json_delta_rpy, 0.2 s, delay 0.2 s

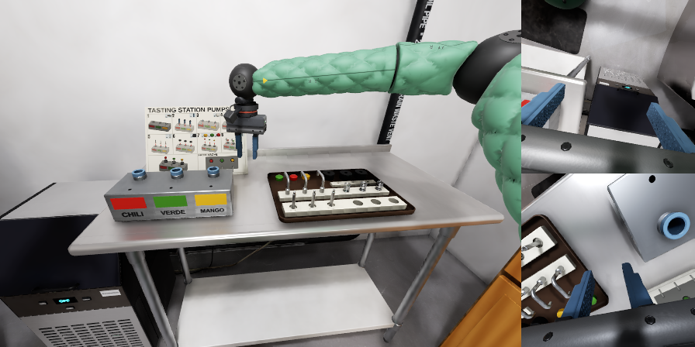R 748 -27 1101, 0 0 -100, 31 95 0, 38. L 484 515 1201, 0 0 -100, 0 100 0, 110. Base. Head -6 27. Camera 151 -5 1343, 88 -9 -46, -10 -99 0

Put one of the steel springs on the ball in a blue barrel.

{"right": {"position": {"x": -0.7, "y": -48.6, "z": -6.4}}, "left": {"position": {"x": -0.1, "y": -0.3, "z": 0.2}}}
